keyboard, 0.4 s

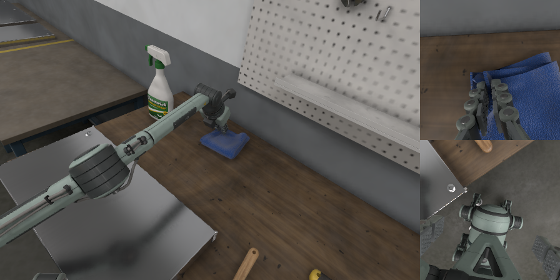R -116 334 14, 0 100 0, 4 0 -100, 116. L 104 541 707, 30 83 48, 85 0 -52, 6. Camera 577, 7 64 76, 99 -11 0

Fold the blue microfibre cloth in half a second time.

L> d5 r14 w1 x1
